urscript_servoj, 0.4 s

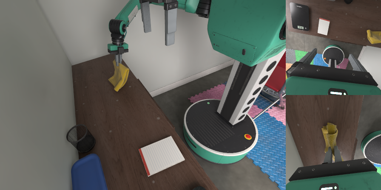R joints 110 57 -117 102 -91 65 -55, 665 -341 926, 23 4 -97, -96 -17 -23, 8. L joints 130 25 -104 86 123 -96 59, 613 95 1213, 1 2 -100, 0 -100 -2, 110. Torso joints 588. Camera 782 423 1342, -22 -70 -68, -91 40 -12
servoj([1.9176, 0.9943, -2.0384, 1.7834, -1.5855, 1.1398, -0.9654]) # right
rq_move(236) # right
servoj([2.2703, 0.4315, -1.8118, 1.5062, 2.1458, -1.6778, 1.0312]) # left
rq_move(0) # left
set_torso([0.588])

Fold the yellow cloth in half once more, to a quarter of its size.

servoj([1.9799, 0.8694, -1.9922, 1.5757, -1.3476, 1.4172, -1.1013]) # right
rq_move(246) # right
servoj([2.2706, 0.4318, -1.8120, 1.5073, 2.1457, -1.6777, 1.0322]) # left
